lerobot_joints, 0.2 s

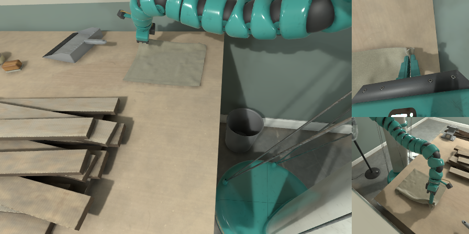R joints -67 22 20 8 -12 -26 -18, 767 165 888, 56 -17 -81, 60 -58 54, 5. Torso joints 668. Camera 15 465 1318, 55 -29 -79, -56 -82 -9
{"j1.pos": -66.5, "j2.pos": 22.1, "j3.pos": 19.6, "j4.pos": 7.9, "j5.pos": -12.2, "j6.pos": -26.2, "j7.pos": -17.7, "grip.pos": 4, "t1.pos": 667.9}

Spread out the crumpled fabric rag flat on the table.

{"j1.pos": -65.2, "j2.pos": 22.1, "j3.pos": 19.6, "j4.pos": 7.2, "j5.pos": -6.9, "j6.pos": -25.5, "j7.pos": -18.5, "grip.pos": 3, "t1.pos": 667.9}
